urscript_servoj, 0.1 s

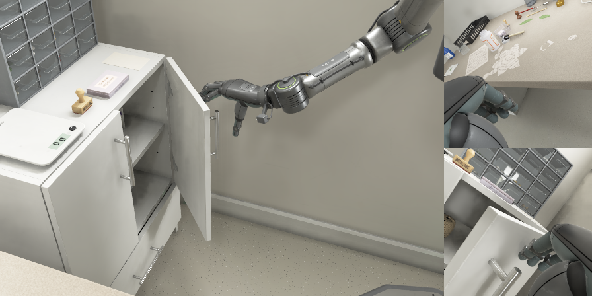R joints -32 37 100 -42 -48 100, 300 -709 723, 28 -41 -87, 49 -72 50, 114, tips 18 -13 147, 24 124 148, 5 125 149, -15 125 145, -33 123 122. L joints 34 14 98 10 -94 11, 729 266 946, 0 0 -100, -100 0 0, 114, tips 18 13 147, 25 -124 148, 5 -124 149, -15 -125 145, -33 -123 122. Torso joints 780. Camera 789 361 1540, -33 -71 -62, -91 42 1
servoj([-0.5502, 0.6481, 1.7493, -0.7255, -0.8423, 1.7436]) # right
rq_move(0) # right
set_thumb([0.018, -0.013, 0.147]) # right
set_index([0.024, 0.124, 0.148]) # right
set_middle([0.005, 0.125, 0.149]) # right
set_ring([-0.015, 0.125, 0.145]) # right
set_little([-0.033, 0.123, 0.122]) # right
servoj([0.6018, 0.2443, 1.7093, 0.1823, -1.6427, 0.1928]) # left
rq_move(0) # left
set_thumb([0.018, 0.013, 0.147]) # left
set_index([0.025, -0.124, 0.148]) # left
set_middle([0.005, -0.124, 0.149]) # left
set_ring([-0.015, -0.125, 0.145]) # left
set_little([-0.033, -0.123, 0.122]) # left
set_torso([0.780])

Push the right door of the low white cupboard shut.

servoj([-0.4457, 0.6289, 1.7145, -0.6755, -0.8831, 1.6568]) # right
set_index([0.025, 0.124, 0.148]) # right
servoj([0.6014, 0.2445, 1.7102, 0.1826, -1.6432, 0.1932]) # left
